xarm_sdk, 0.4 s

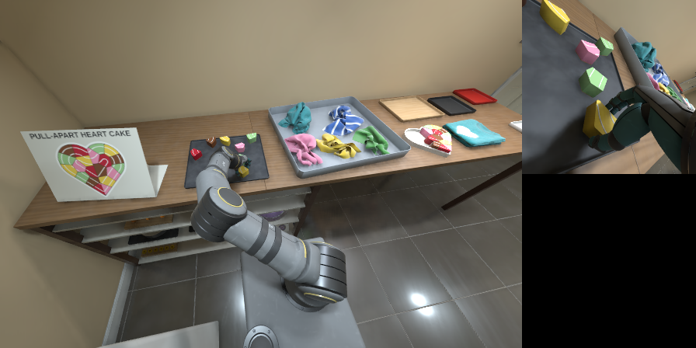R 547 141 37, 1 0 -100, 71 -71 1, 50, tips 13 8 105, 17 70 106, 4 71 106. Base. Head -10 52. Camera 14 147 677, 61 -11 -79, -17 -98 0
arm.set_servo_cartesian([547.0, 140.8, 37.2, 179.7, -0.1, 45.1])
arm.set_gripper_position(523)
arm.move_thumb(12.5, 8.3, 104.6)
arm.move_index(17.4, 70.3, 105.6)
arm.move_middle(3.9, 70.8, 105.8)
base.move(0.0, 0.0, 0.0)
head.move(-10.1, 51.9)

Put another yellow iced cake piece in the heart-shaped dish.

arm.set_servo_cartesian([546.8, 141.8, 36.7, 179.7, -0.1, 45.1])
arm.set_gripper_position(430)
arm.move_thumb(12.5, 13.3, 104.6)
arm.move_index(17.4, 66.3, 105.6)
arm.move_middle(3.9, 65.8, 105.8)
base.move(0.0, 0.1, 0.0)
